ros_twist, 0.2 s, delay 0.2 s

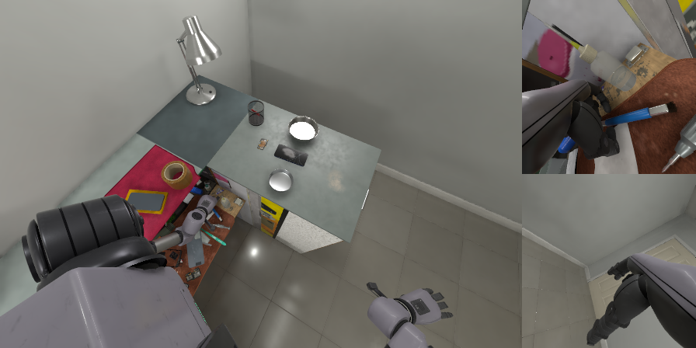R 534 -364 217, 26 -48 -84, 89 -21 40, 96, tips 15 -12 123, 26 105 124, 5 106 125, -16 106 122, -40 102 103. L 176 434 2, -6 26 -96, -90 -44 -7, 14, tips 15 -26 108, 23 -67 109, 5 -43 74, -11 -40 66, -27 -37 59. Base. Camera 199 48 967, 28 34 -90, 78 -63 0

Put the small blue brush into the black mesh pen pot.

right_twist: {linear: {x: 0.000, y: 0.000, z: 0.000}, angular: {x: 0.00, y: 0.00, z: 0.00}}
right_gripper: {position: 0.096}
right_thumb: {thumb_x: 0.000, thumb_y: 0.000, thumb_z: 0.000}
right_index: {index_x: 0.000, index_y: 0.000, index_z: 0.000}
right_middle: {middle_x: 0.000, middle_y: 0.000, middle_z: 0.000}
right_ring: {ring_x: 0.000, ring_y: 0.000, ring_z: 0.000}
right_little: {little_x: 0.000, little_y: 0.000, little_z: 0.000}
left_twist: {linear: {x: 0.000, y: 0.000, z: 0.000}, angular: {x: 0.00, y: 0.00, z: 0.00}}
left_gripper: {position: 0.008}
left_thumb: {thumb_x: 0.000, thumb_y: -0.007, thumb_z: 0.000}
left_index: {index_x: -0.003, index_y: 0.010, index_z: 0.000}
left_middle: {middle_x: 0.000, middle_y: 0.000, middle_z: 0.000}
left_ring: {ring_x: 0.000, ring_y: 0.000, ring_z: 0.000}
left_little: {little_x: 0.000, little_y: 0.000, little_z: 0.000}
cmd_vel: {linear: {x: 0.000, y: 0.000}, angular: {z: 0.00}}
